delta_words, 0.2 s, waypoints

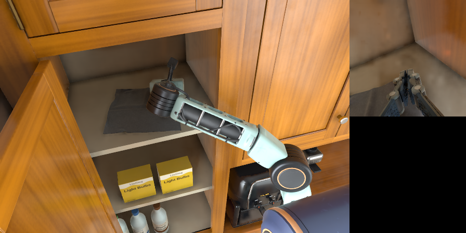R -45 477 760, 4 40 92, 100 -1 -4, 2. Camera 2070, -5 64 77, 100 7 0

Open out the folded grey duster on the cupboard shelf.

R left 34 up 51 near 1 tipaway 5 ccw 10 tipright 6 close 2
